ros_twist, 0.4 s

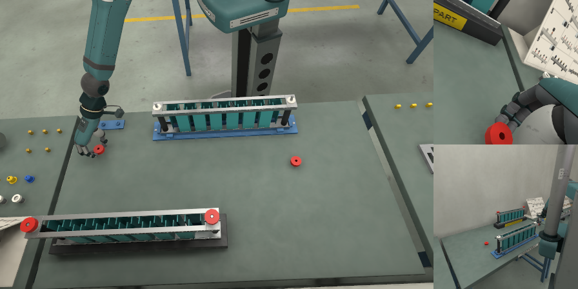R 667 346 40, 0 0 -100, 88 48 0, 27, tips 15 26 124, 24 69 125, 6 68 125. Base. Camera 420 900 773, -16 -48 -86, -93 38 -4

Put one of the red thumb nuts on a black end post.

twist: {linear: {x: 0.000, y: 0.000, z: 0.036}, angular: {x: 0.00, y: 0.00, z: 0.00}}
gripper: {position: 0.012}
thumb: {thumb_x: 0.000, thumb_y: 0.000, thumb_z: 0.000}
index: {index_x: 0.000, index_y: 0.000, index_z: 0.000}
middle: {middle_x: 0.000, middle_y: 0.000, middle_z: 0.000}
cmd_vel: {linear: {x: 0.000, y: 0.000}, angular: {z: 0.000}}
